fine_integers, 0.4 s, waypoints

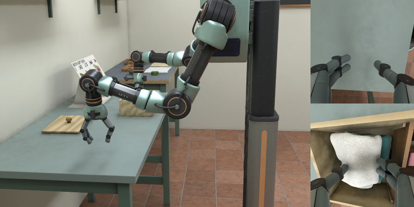R 481 -504 70, 0 20 -98, -1 -98 -20, 59, tips 0 -39 145, 12 38 147, -12 38 146. L 513 197 85, -1 -17 -98, -100 -1 1, 50, tips 0 34 146, 12 -33 147, -12 -33 147. Base. Camera 110 1551 563, 13 -96 -24, -99 -13 -2
48066,-50384,7041,-29387,148,22,5940,0,-3881,14537,1152,3767,14666,-1151,3772,14627,51256,19739,8457,21420,-21125,1773,5006,0,3417,14555,1152,-3290,14677,-1152,-3309,14676,0,0,0

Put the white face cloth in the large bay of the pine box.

48056,-50639,6037,-29293,149,-21,5908,0,-3900,14540,1151,3714,14662,-1151,3721,14624,51238,19747,8468,21418,-21124,1781,4989,0,3488,14556,1152,-3250,14669,-1151,-3269,14668,-5,19,1
